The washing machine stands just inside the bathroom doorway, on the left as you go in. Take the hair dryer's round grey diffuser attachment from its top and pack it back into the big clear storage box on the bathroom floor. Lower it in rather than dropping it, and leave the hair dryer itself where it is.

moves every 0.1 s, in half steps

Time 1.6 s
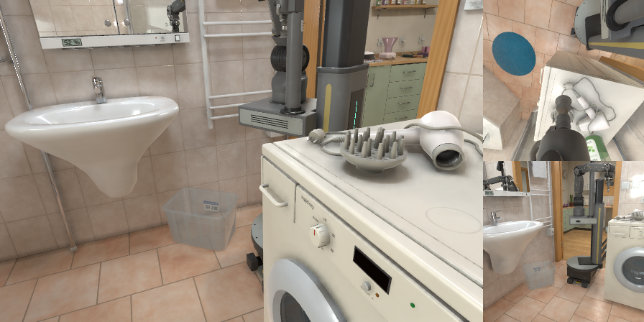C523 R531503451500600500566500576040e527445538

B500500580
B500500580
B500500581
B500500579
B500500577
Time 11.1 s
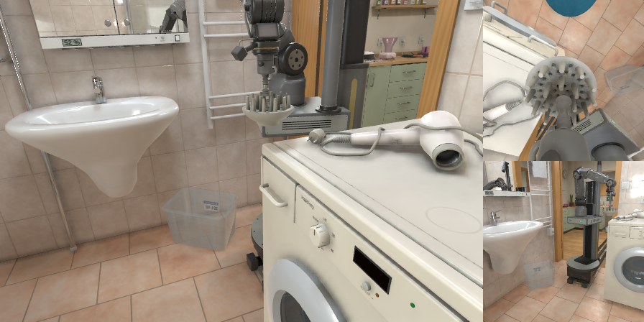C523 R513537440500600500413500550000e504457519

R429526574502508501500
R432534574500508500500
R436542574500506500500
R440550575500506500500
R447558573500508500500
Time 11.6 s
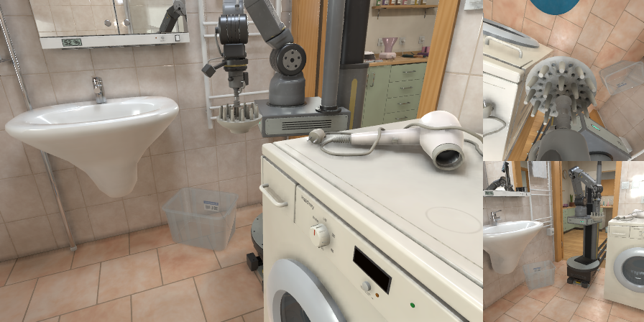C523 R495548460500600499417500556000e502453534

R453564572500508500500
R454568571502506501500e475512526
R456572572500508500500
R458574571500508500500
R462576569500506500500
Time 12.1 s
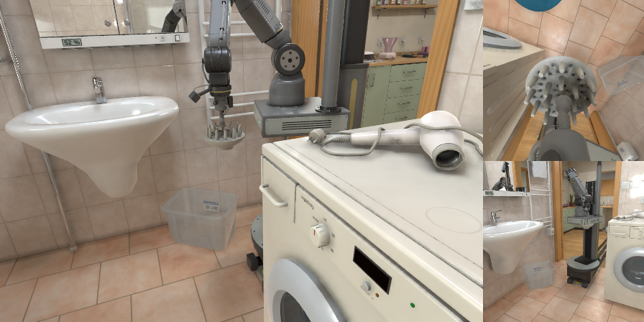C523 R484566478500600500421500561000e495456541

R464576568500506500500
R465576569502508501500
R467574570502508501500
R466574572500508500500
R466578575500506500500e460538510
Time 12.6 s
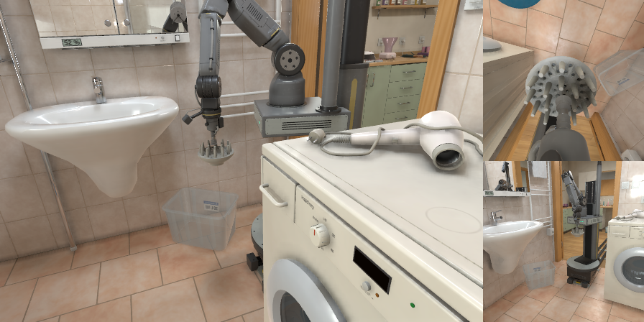C523 R473590500501600500426501567000e486464543

R468578576502506501500e460542507
R469576574502508501500
R472574574499508502500
R476574575499508502500
R482574574500508500500
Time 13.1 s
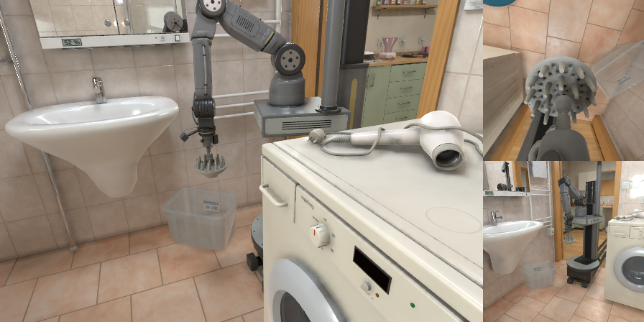C523 R465612521500600499431501572000e475477543

R480574575502506501500e469554481
R479574577502506501500e467560500
R484572578500508500500e465568559
R488572579500508500500e468574601
R491572578500506500500e478576609
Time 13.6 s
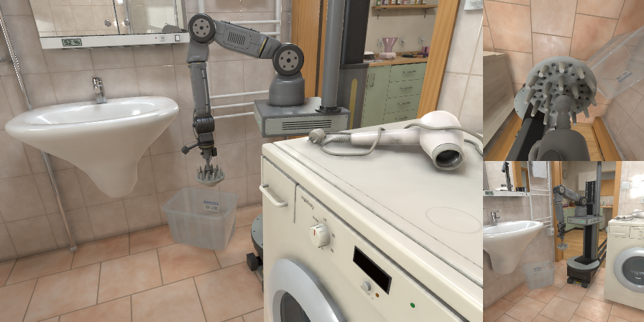C523 R461633543501600500436500576000e466495553

R494574578500506500500e489578600
R491572581499508502500e497572580
R487568583500508503500e501566561
R486566585502506501500
R486562588500506500500
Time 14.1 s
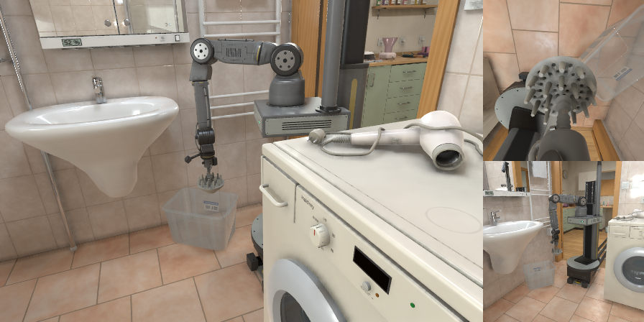C523 R458653566500600500441500581000e465515572

R482556589500508500500
R477552593502508501500
R474550593502506501500
R474550593500506500500e502570494
R471548591500508500500
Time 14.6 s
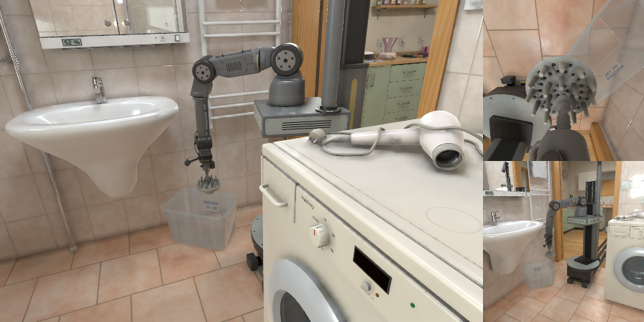C523 R452666589500600500446500584000e465532572

R468546591
R466542595502504501500
R466538595
R469530584
R474524568
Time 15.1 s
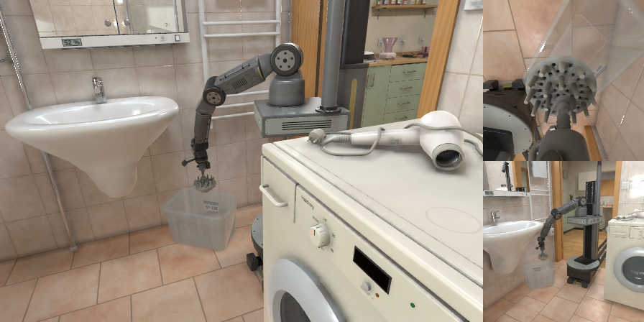C523 R443678616501600500448500586000e472555575

R482516547
R491510528
R495504514
R499502504
hold
hold
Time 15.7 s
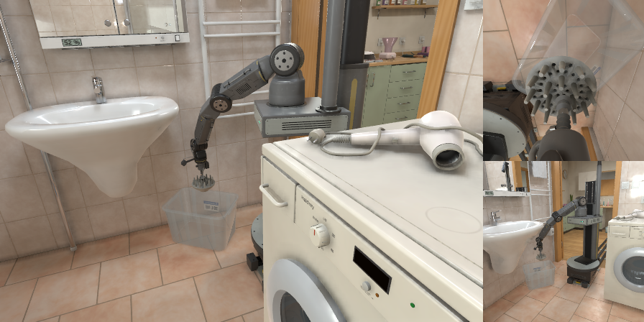C523 R441680622500600500449500586000e478563579

hold
R500504500
R500510500e502510507
R500518500e501516506
R500526500e499524502
R500532500e497532500
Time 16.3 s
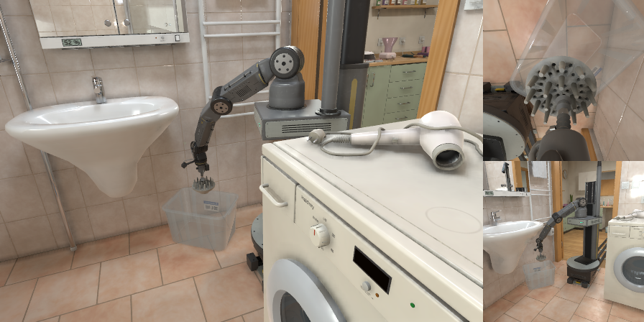C523 R441684622500600500449500586000e478567580

R500538500e500540500
R500544500e507548500
R500546500e510552503
R500542500e506544502
R499536502e499536502
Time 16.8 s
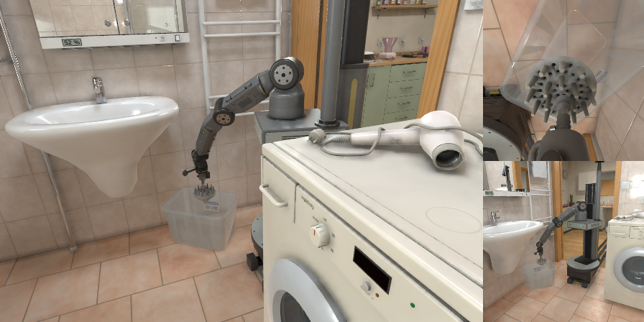C523 R441696622500600500449500586000e480580580

R497536500e497536500
R498538499e498538499
R500540500e500540500
R500540500e500542500
R500538500e498538499
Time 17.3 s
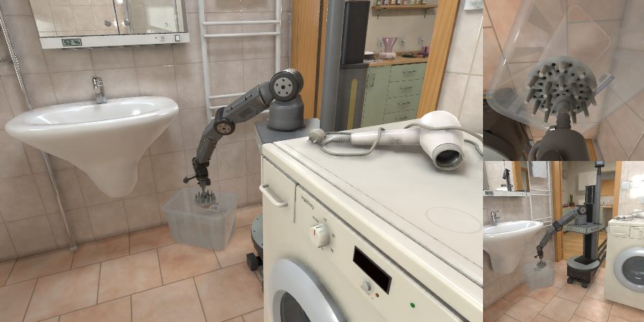C523 R441707622500600500449500586000e480591580

R500536500e497536500
R500536500e497534500
R500540500e502540501
R500540500e502542501
R500538500e500538500
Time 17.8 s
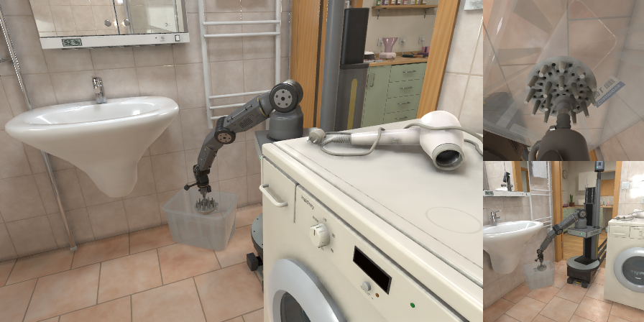C523 R441718622500600500449500586000e480602580

R500536500e498538499
R500534500e496534499
R500538500e499538502
R500538500e500540500
R500538500e500538500
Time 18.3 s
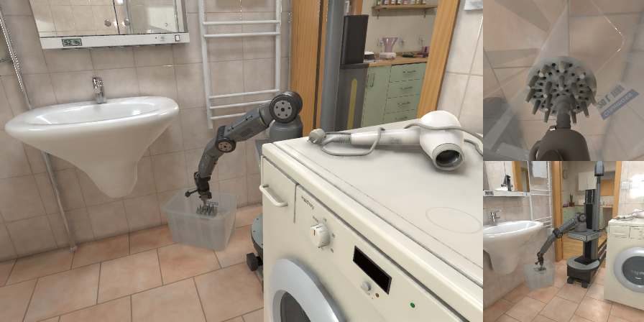C523 R441728622500600500449500586000e480612580

R500536500e497536500
R500538500e500540500
R498538499e502538501
R500536500e499534502
R500536503e498536499
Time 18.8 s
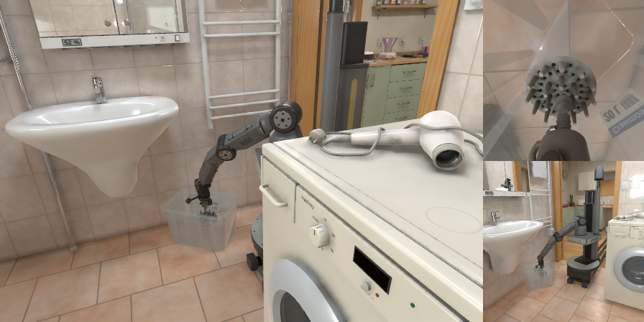C523 R441739622500600500449500586000e480622580

R500538500e498538499
R500538500e497536500
R499540502e500540500
R500542500e502544501
R500538500e498538499
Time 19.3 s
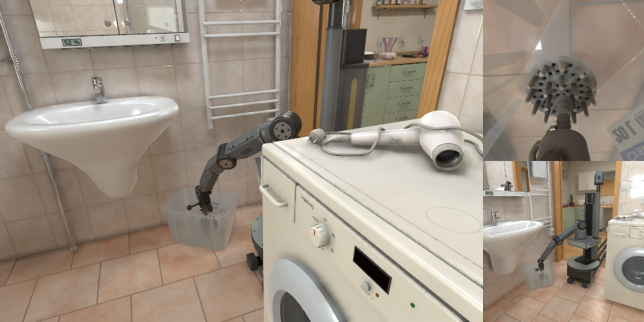C523 R441750622500600500449500586000e480634580

R500536500e498536499
R498536499e498536499
R500534500e496532499
R500528500e488522499
R500520500e490516500
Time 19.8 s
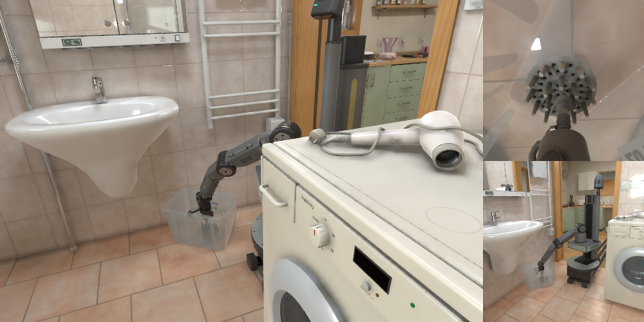C523 R441759622500600500449500586000e478643580

R500514500e497512500
Re500508500
hold
hold
R501502498500498500530
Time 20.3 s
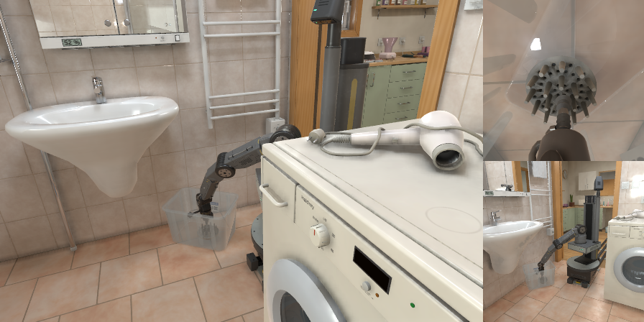C523 R441761622500600500449500586000e478644580

hold
hold
hold
hold
hold
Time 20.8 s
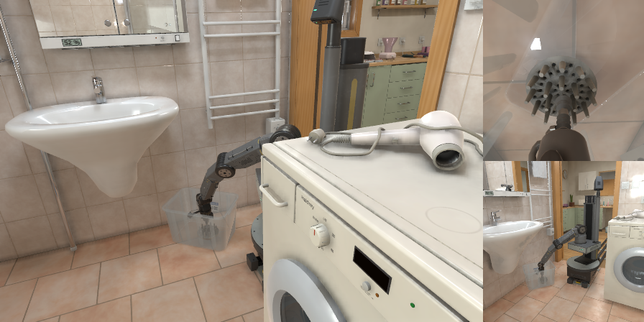C523 R441761621500600500448500585040e478644580

R500498500
R500492500
R500484500
R501470498
R498454499
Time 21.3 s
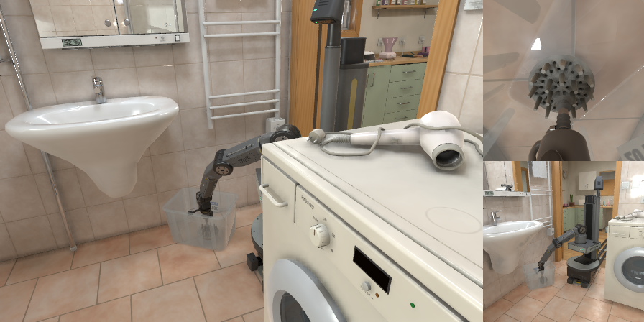C523 R441757621500600500448500585040e474639579

R497438500
R499424502
R500412500
R501406498
R503404500e485404494
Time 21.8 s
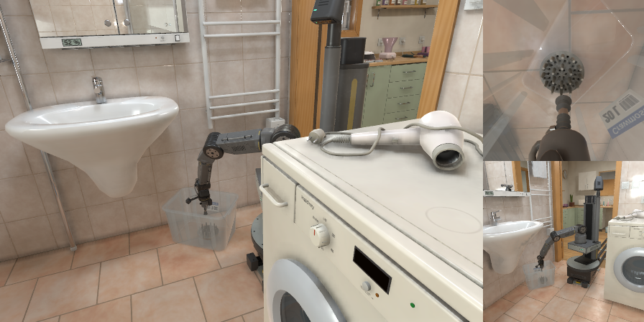C523 R441735621499600500448499585040e466615577

R506404499
R507404498
R505406496
R506416495e505424484
R509426494
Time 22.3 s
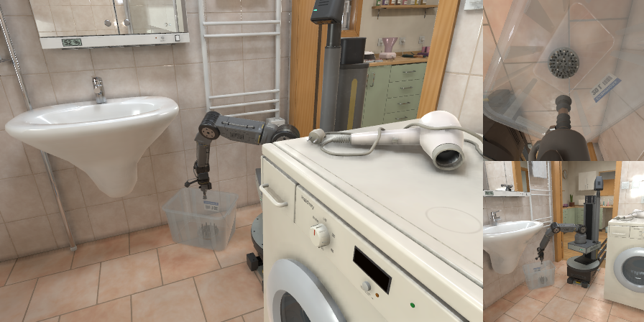C523 R443709620500600500448499585040e466590573

R505446496
R501468498
R503484500
R500494500
hold
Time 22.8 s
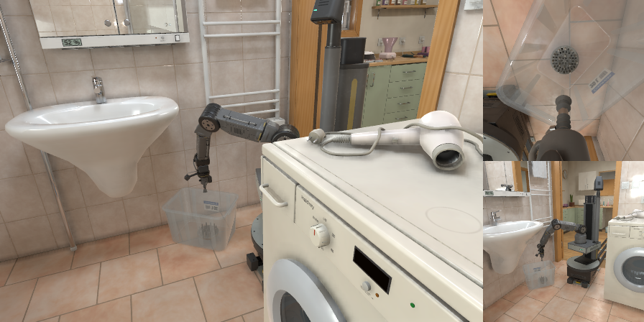C523 R443701620500600500448500585040e467583570

hold
hold
hold
hold
hold
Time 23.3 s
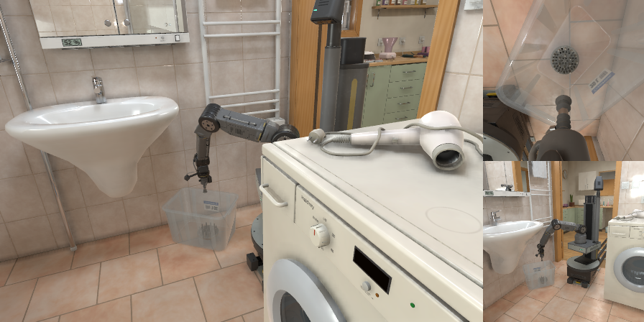C523 R443701620500600500448500585040e467583570

hold
hold
hold
hold
hold
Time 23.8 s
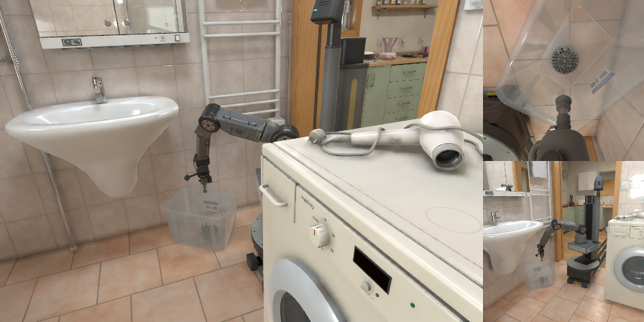C523 R443701620500600500448500585040e467583570

done
